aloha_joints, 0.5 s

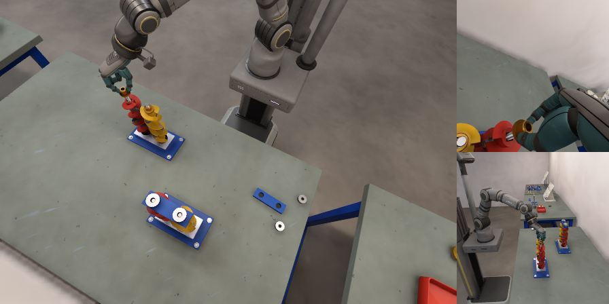R joints 29 21 -1 86 -14 38 24, 516 -285 1031, 0 0 -100, 70 -72 0, 6, tips 13 27 104, 13 54 105, 5 37 54. Torso joints 524. Base. Camera 765 130 1502, -41 -12 -90, -44 89 8
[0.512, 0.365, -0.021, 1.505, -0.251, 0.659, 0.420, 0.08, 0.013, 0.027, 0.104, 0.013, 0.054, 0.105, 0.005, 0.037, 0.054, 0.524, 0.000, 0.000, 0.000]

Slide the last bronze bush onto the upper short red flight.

[0.503, 0.391, -0.033, 1.568, -0.266, 0.571, 0.440, 0.00, 0.014, 0.032, 0.103, 0.014, 0.049, 0.104, 0.005, 0.037, 0.054, 0.524, 0.000, 0.000, 0.000]
